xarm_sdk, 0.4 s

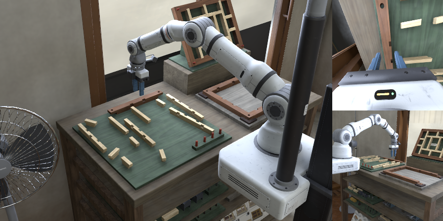R 810 101 84, -1 0 -100, -100 2 1, 40. Camera -490 996 996, 65 -53 -54, -63 -78 1
arm.set_servo_cartesian([810.0, 100.9, 84.2, 179.6, 0.0, -91.1])
arm.set_gripper_position(306)

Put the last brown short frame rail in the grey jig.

arm.set_servo_cartesian([811.3, 103.9, 58.3, 179.6, 0.3, -90.1])
